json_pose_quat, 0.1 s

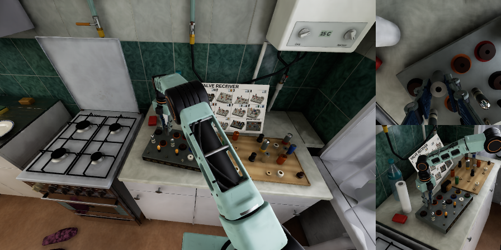R 606 325 103, 0 0 -100, -36 -93 0, 26. Base. Camera 1 142 712, 72 7 -69, 10 -100 0
{"arm": {"position": [0.606, 0.325, 0.103], "rotation": [0.001, 0.983, -0.185, -0.001], "gripper": 0.026}, "base": [0.000, 0.000, 0.000]}

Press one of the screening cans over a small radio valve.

{"arm": {"position": [0.607, 0.325, 0.102], "gripper": 0.019}}
